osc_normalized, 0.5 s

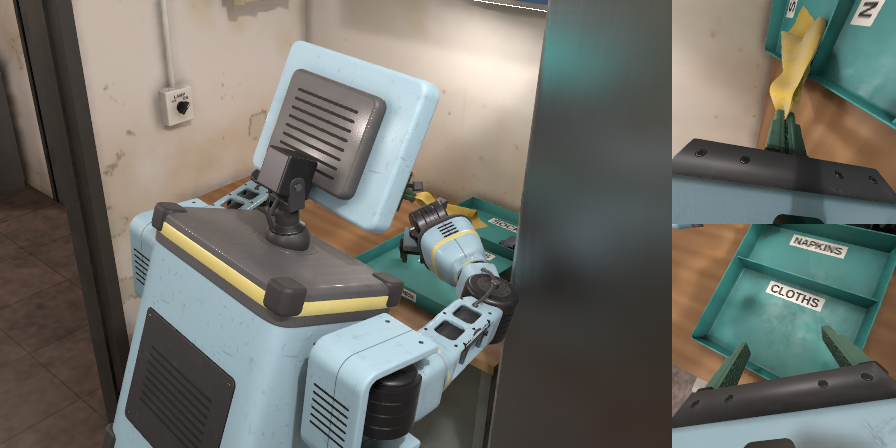R 622 162 93, 47 37 -80, 62 -78 0, 100. L 820 406 106, 82 14 -56, -55 -9 -83, 2. Base. Camera -509 -783 969, 59 66 -47, 75 -66 0

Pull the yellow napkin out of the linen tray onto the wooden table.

[0.107, 0.065, -0.335, 0.010, -0.012, -0.002, -0.82, 0.000, 0.000, 0.000, 0.000, 0.000, 0.000, 1.00, 0.000, 0.000, 0.000]
